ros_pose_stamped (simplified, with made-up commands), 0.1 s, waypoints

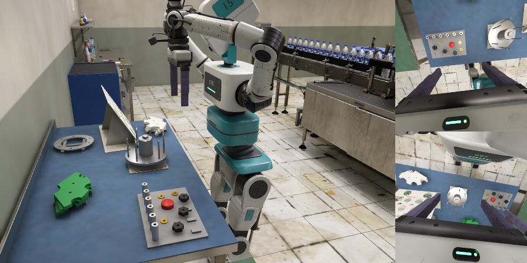R 300 -55 496, 0 0 -100, 0 100 0, 128. L 365 248 408, 0 0 -100, 0 -100 0, 128. Base. Camera 639 1268 699, -30 -88 -37, -95 32 1
right_pose: {position: {x: 0.3002, y: -0.0548, z: 0.4959}, orientation: {x: 0.000, y: 1.000, z: 0.002, w: 0.000}}
right_gripper: {position: 0.1280}
left_pose: {position: {x: 0.3655, y: 0.2479, z: 0.4083}, orientation: {x: -1.000, y: -0.001, z: 0.001, w: 0.000}}
left_gripper: {position: 0.1280}
base: {forward: 0.0000, left: 0.0000, turn_left: 0.000}

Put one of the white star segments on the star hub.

right_pose: {position: {x: 0.2998, y: -0.0556, z: 0.4960}, orientation: {x: 0.000, y: 1.000, z: 0.001, w: 0.001}}
left_pose: {position: {x: 0.3649, y: 0.2478, z: 0.4086}, orientation: {x: -1.000, y: -0.001, z: 0.000, w: 0.000}}
base: {forward: 0.0165, left: -0.0014, turn_left: -0.180}
